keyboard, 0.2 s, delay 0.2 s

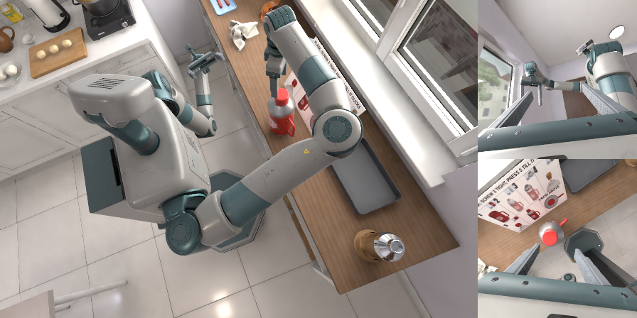R 35 765 548, 0 100 0, -35 0 -94, 90. L -248 804 686, 39 -62 -68, -85 4 -53, 128. Base. Camera 1174, -14 94 32, 99 15 0

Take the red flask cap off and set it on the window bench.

R> d2 f9 w4 e1 L> d24 f32 s4 i4 q4 j5
